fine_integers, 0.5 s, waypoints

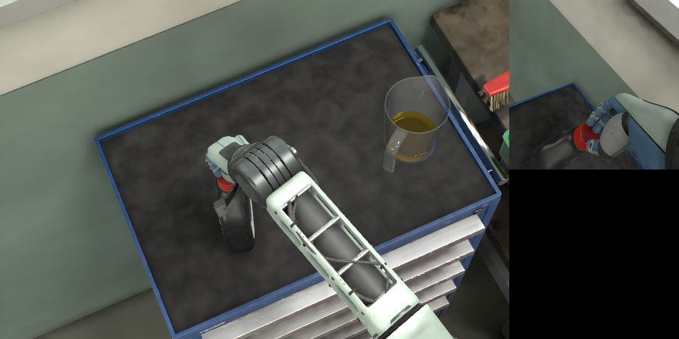R 445 -630 236, 2 -3 -100, 23 -97 4, 13, tips 3 25 103, 19 52 103, 4 50 103, -10 49 102, -23 51 92. Camera 560 -18 1521, -11 -42 -90, -92 40 -7
44503,-62954,23579,30833,3597,299,1304,325,2520,10265,1900,5189,10314,362,4978,10293,-1020,4917,10202,-2311,5065,9188

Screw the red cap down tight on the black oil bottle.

44708,-63196,20508,31358,-1181,-10,51,1352,4257,9797,1708,4342,10243,360,4851,10331,-1022,4911,10204,-2316,5058,9189
